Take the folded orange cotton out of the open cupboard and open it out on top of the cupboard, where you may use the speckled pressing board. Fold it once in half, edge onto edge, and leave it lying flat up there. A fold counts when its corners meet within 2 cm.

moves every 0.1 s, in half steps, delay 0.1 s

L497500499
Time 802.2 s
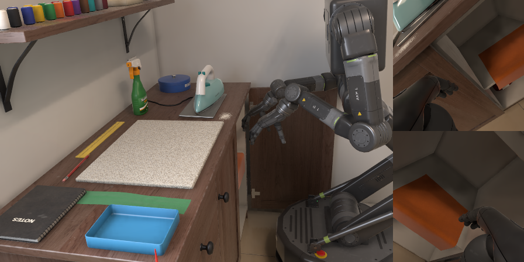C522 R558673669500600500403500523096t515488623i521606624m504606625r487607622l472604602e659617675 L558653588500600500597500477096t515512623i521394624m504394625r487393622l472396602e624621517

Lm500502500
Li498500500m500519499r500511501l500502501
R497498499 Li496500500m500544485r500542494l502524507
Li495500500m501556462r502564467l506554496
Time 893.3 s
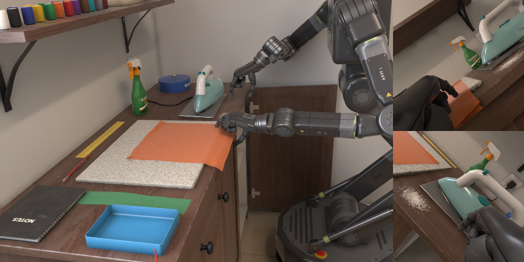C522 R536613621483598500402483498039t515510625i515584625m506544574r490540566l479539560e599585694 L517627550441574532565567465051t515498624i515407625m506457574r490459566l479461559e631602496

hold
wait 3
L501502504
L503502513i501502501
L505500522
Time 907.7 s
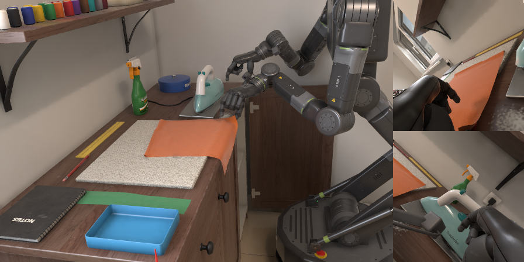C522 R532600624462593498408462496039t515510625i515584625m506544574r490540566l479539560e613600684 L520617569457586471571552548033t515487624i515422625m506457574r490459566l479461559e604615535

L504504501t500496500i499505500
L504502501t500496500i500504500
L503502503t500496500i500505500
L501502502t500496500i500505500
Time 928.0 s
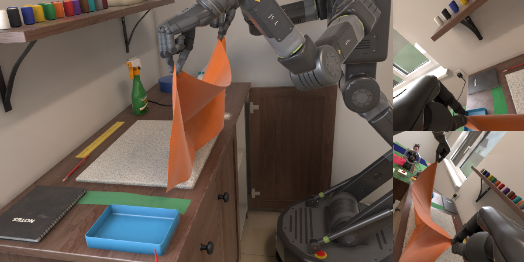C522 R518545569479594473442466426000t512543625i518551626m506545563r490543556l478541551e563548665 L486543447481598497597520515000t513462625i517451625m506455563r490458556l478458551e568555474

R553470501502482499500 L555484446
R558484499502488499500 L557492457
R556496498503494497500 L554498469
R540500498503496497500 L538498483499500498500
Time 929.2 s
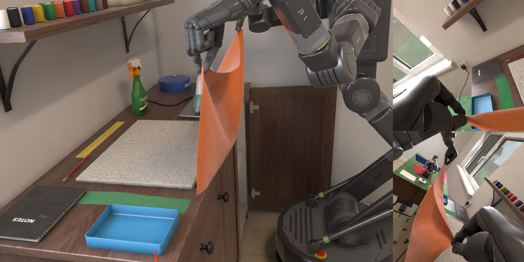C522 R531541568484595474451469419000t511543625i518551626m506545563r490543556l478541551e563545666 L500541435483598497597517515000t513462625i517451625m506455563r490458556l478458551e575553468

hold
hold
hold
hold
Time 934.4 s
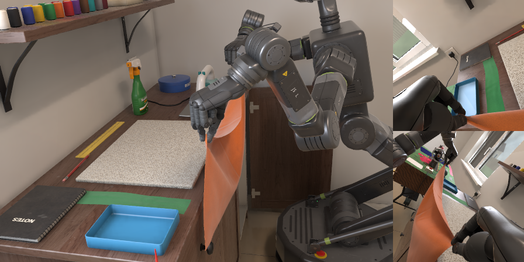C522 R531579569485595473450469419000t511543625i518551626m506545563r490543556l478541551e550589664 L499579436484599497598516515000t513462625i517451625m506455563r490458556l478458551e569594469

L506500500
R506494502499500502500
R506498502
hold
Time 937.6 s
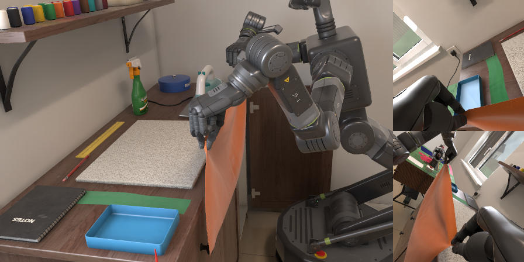C522 R532581571484595474451469419000t511543625i518551626m506545563r490543556l478541551e547589667 L498581431483599497597517515000t514462625i517451625m506455563r490458556l478458551e569594467

hold
hold
hold
hold
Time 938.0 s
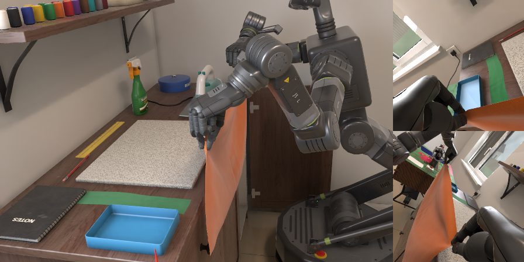C522 R532581571484595474451469419000t511543625i518551626m506545563r490543556l478541551e547589667 L498581430483599497597517515000t514462625i517451625m506455563r490458556l478458551e569594467

hold
hold
hold
hold
hold
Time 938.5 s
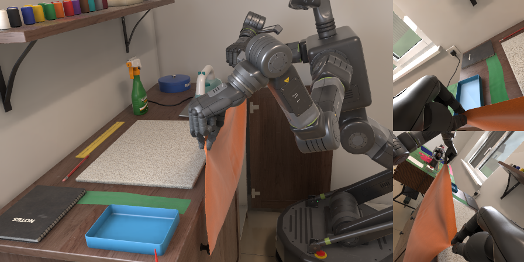C522 R532581571484595474451469419000t511543625i518551626m506545563r490543556l478541551e547589667 L498581430483599497597517515000t514462625i517451625m506455563r490458556l478458551e569594467

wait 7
E500499
E507484
E521456
E535426
E544410
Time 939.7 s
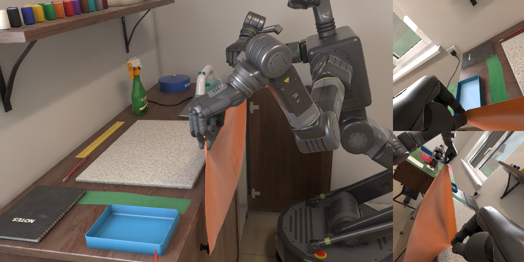C522 R532581571484595474451469419000t511543625i518551626m506545563r490543556l478541551e547589667 L498581430483599497597517515000t514462625i517451625m506455563r490458556l478458551e569594467

E540417
E527444
hold
hold
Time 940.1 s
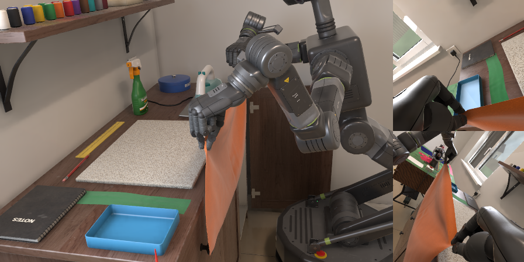C522 R532581571484595474451469419000t511543625i518551626m506545563r490543556l478541551e547589667 L498581430483599497597517515000t514462625i517451625m506455563r490458556l478458551e569594467

hold
hold
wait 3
R472506506509506496500 L473504509501494503500
R442514509518514491500 L443514516501490503500
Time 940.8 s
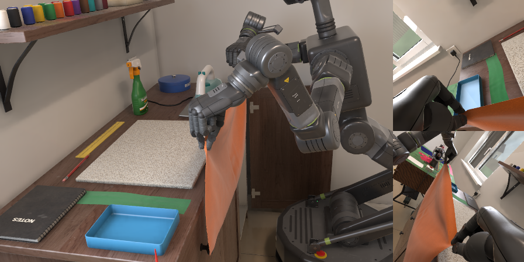C522 R532581571484595474451469419000t511543625i518551626m506545563r490543556l478541551e547589667 L498581430483599497597517515000t514462625i517451625m506455563r490458556l478458551e569594467

R420522514521518490500 L422522522499486502500
R416524516520516492500 L419526520499486502500
R417526519519516494500 L418526522498486504500
R417526519518516495500 L418526522500486504500
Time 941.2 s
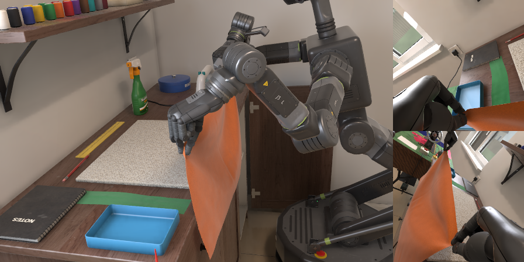C522 R518585574488598487441482421000t511543625i518551626m506545563r490543556l478541551e547585665 L485585434483598496596518523000t513462625i517451625m506455563r490458556l478458551e567593468

R418530517518516495500e497466487 L418530522499486506500
R417532519515516496500e496458489 L416534521499486506500
R420534518513516497500e498456490 L418538522497486505500
R421540519513514497500e498458486 L420540521497484505500
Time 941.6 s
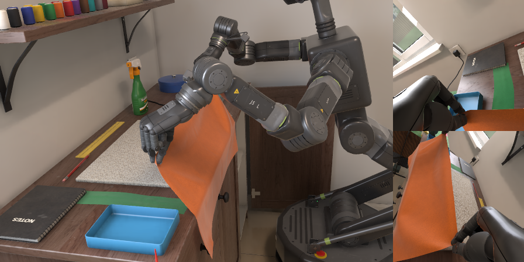C522 R502591577492600499433494426000t511544625i518551626m506545563r490543556l478541551e546579662 L468592438481598494593520531000t513462625i517451625m506455563r490458556l478458551e560593472

R424542518512514499500e500458482 L425544521497484505500
R428544518510514498500e500462478 L430548519497484505500
R434542516507512499500e500468473 L433546518496486504500
R438540516507512499500e499472466 L438544516496486504500
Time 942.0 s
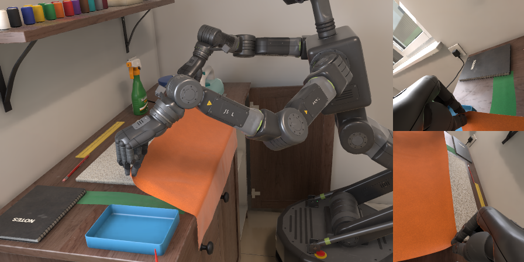C522 R487600581495600508426502432000t511544625i518551626m506545563r490543556l478541551e546571660 L453601442479597491588523541000t513462625i517451625m506455563r490458556l478458551e550595479

R444536514506510501500e499482462 L444540514497488505500
R451534514506508501500e499496462 L451536514497488505500
R459530511504506502500 L458530513498490504500
R465528512504506502500 L465528512496492503500
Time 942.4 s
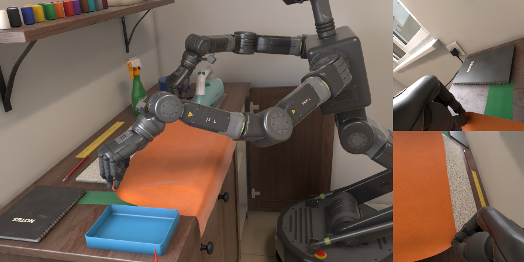C522 R476607583497599512422505437000t511544625i518551626m506545563r490543556l478541551e545567653 L442609444478597488585525547000t514462625i517451625m506455563r490458556l478458551e542596487

R468526511504506502500 L469524509496494503500
R473522509 L473522509
R484514505 L486512506499496502500
hold
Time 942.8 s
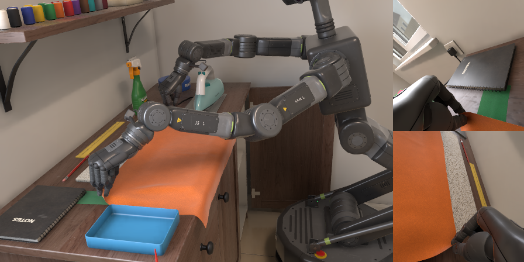C522 R469612585497599515420507440000t511544625i518551626m506545563r490543556l478541551e545570648 L434615446477596485582527551000t514462625i517451625m506455563r490458556l478458551e537594492

L504496502
hold
hold
hold
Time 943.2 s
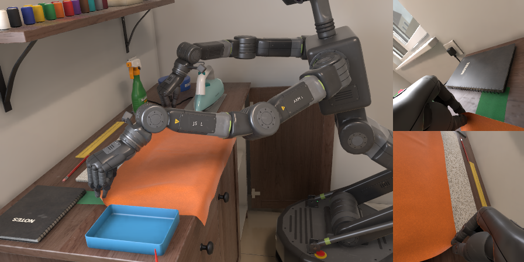C522 R467614585497599515420507440000t511544625i518551626m506545563r490543556l478541551e545571647 L433616447477596485581528552000t514462625i517451625m506455563r490458556l478458551e536594493

hold
hold
hold
hold
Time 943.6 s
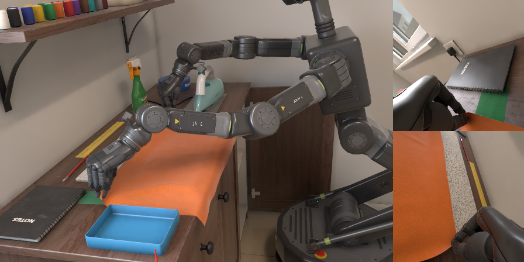C522 R467614586497599515420507440000t511544625i518551626m506545563r490543556l478541551e545571647 L433616447477596485581528552000t514462625i517451625m506455563r490458556l478458551e536594493

hold
hold
hold
hold
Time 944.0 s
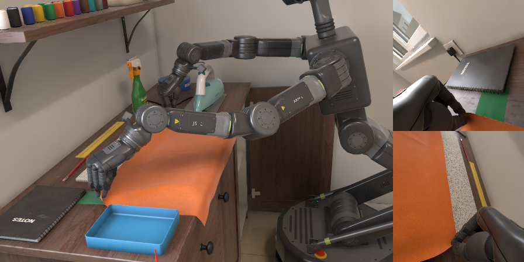C522 R467614586497599515420507440000t511544625i518551626m506545563r490543556l478541551e545571647 L433616447477596485581528552000t514462625i517451625m506455563r490458556l478458551e536594493

hold
hold
hold
hold
hold
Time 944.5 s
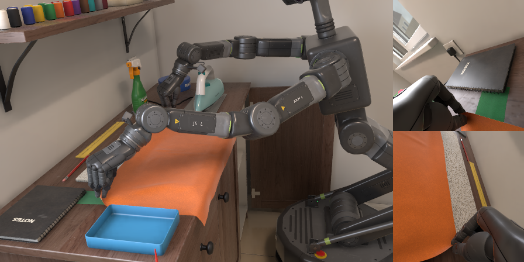C522 R467614586497599515420507440000t511544625i518551626m506545563r490543556l478541551e545571647 L433616447477596485581528552000t513462625i517451625m506455563r490458556l478458551e536594493

hold
hold
hold
hold
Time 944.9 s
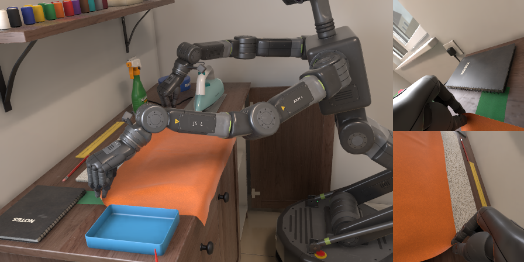C522 R467614586497599515420507440000t511544625i518551626m506545563r490543556l478541551e545571647 L433616447477596485581528552000t513462625i517451625m506455563r490458556l478458551e536594493

hold
hold
hold
hold
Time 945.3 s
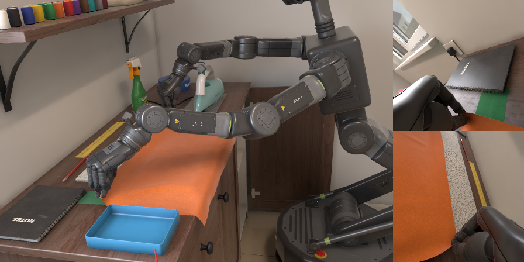C522 R467614586497599515420507440000t511544625i518551626m506545563r490543556l478541551e545571647 L433616447477596485581528552000t513462625i517451625m506455563r490458556l478458551e536594493

hold
hold
hold
hold
hold
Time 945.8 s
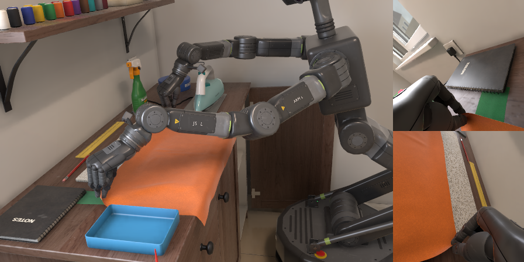C522 R467614585497599515420507440000t511544625i518551626m506545563r490543556l478541551e545571647 L433616447477596485581528552000t513462625i517451625m506455563r490458556l478458551e536594493

hold
hold
hold
hold
hold
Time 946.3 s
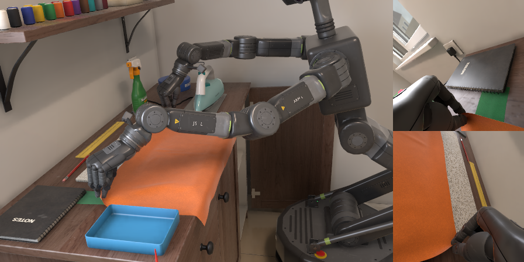C522 R467614586497599515420507440000t511544625i518551626m506545563r490543556l478541551e545571647 L433616447477596485581528552000t513462625i517451625m506455563r490458556l478458551e536594493

hold
hold
hold
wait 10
R498502504500502500500 L501500503499500502500
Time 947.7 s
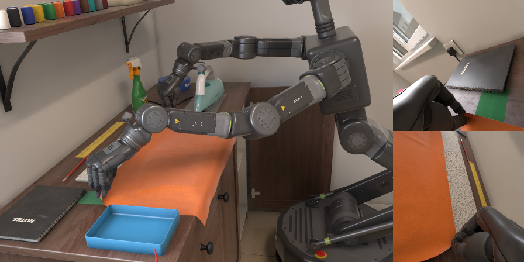C522 R467614586497599515420507440000t511544625i518551626m506545563r490543556l478541551e545571647 L433616447477596485581528552000t513462625i517451625m506455563r490458556l478458551e536594493

R494506504501504503500 L498504504498500504500
R491510504 L496508504497500505500
R491508504501502503500 L496506504
R496504504501502503500 L500502504498500504500
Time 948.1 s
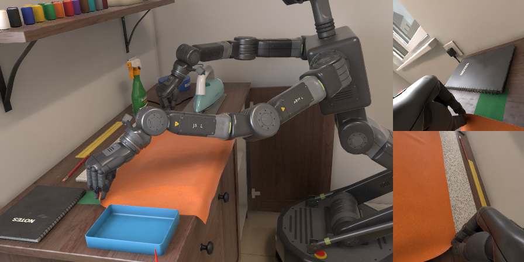C522 R465616586496599515419506442000t511544625i518551626m506545563r490543556l478541551e545571646 L431618447474595484580530552000t513462625i517452625m506455563r490458556l478458551e536595493

R501500503
hold
L504496502
hold
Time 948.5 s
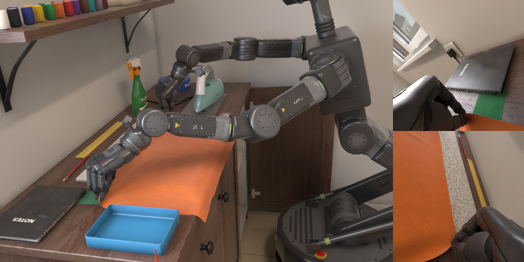C522 R465616586495599516419505442000t511544625i518551626m506545563r490543556l478541551e545572646 L431618447473595484580531551000t513462625i517452625m506455563r490458556l478458551e536596493

R504498502
hold
hold
hold
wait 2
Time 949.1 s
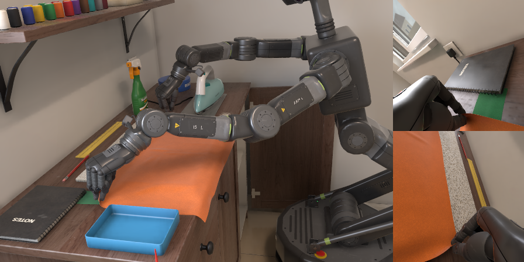C522 R465616586495599516418505442000t511544625i518551626m506545563r490543556l478541551e545572646 L431618447473595484580531551000t513462625i517452625m506455563r490458556l478458551e536596493

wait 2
Rt505511496i501488495m500500501r499500501l500500501 Lt503486495i502511495m500500501r500500501l500500501
Rt504488501i498511501m500499505r500497503 Lt502508500i499487502m500501505r500502503l501501504
R502496501t505470501i497534501m500499509r500498505l501498505 Lt502528500i498464502m500501509r500501505l501502506
Rt505466501i497537500m500501508r500498508l500498504 Lt502532500i498461501m500499508r500502508l501502507
Rt502469499m500501504l500499503 L503496504t501527499i499472499m500500502
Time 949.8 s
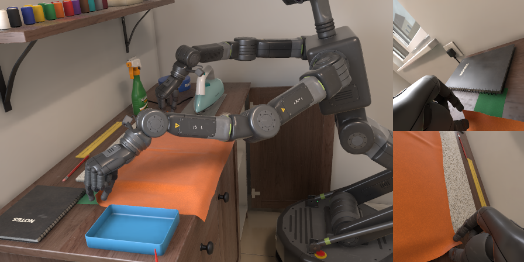C522 R465616586495599516418505442015t515527626i516570627m506544569r490540560l478540554e545572646 L431618447473595484580531551018t515477626i515431627m506456569r490459560l479460556e536596493

Rt500484498i500512498m500500504l500500502 Li500488498m500500504r500501505l500501503
Ri500504499r500500502 Lt500505499m500501503
Rm500499502l501500502
Rr500500501
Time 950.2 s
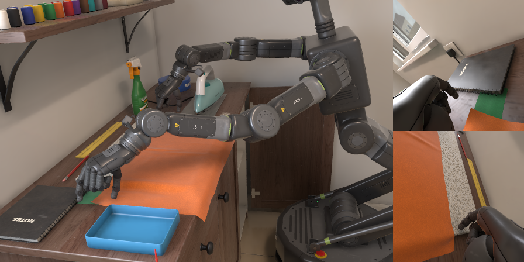C522 R465616586495599516418505442047t515505624i515589625m506544574r490540565l478540557e545572645 L431618447473595484580531551047t515496624i515411625m506456574r490460566l479461560e536596494

Rl500500502
hold
L504496504
R503498499 L504494504
R503496499l501499501
R503490499 L504488502
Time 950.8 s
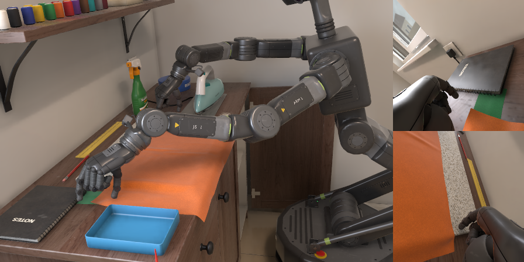C522 R465616586495599516418505442048t515504624i515590625m506544574r490540566l478540559e545572645 L431618448473595484580531551047t515496624i515411625m506456574r490460566l479461560e536596494

R501480503 L503480504
R503466504 L503464504500502500500
R504452504499502502500 L504452502500504500500
R520448501496506504500 L520450496500510500500
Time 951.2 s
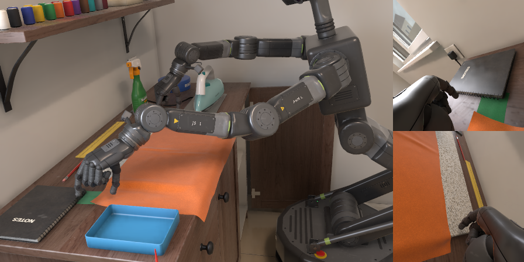C522 R464612586495599516418505442048t515504624i515590625m506544574r490540566l479539560e545570644 L431614448473595484580531551047t515496624i515411625m506456574r490460566l479461560e536595494

R538454496490510506500e503472544 L539456493498516504500
R561466490486516511500 L565470490497526505500
R579474486481520515500 L584480488499534506500
R590480480479522516500 L594484486499540506500
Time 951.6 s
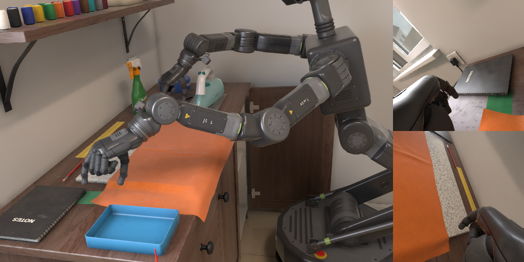C522 R472604584490599510414497449048t515504624i515590625m506544574r490540566l479539560e546565652 L438607446469594486585534540047t515496624i515411625m506456574r490460566l479461560e541597488

R593482479476524517500 L598484486498542508500
R593486479478524518500 L597486485498542508500
R593488479478524518500 L597488485498542508500
R593498479481524520500e502492501 L595494485499542511500
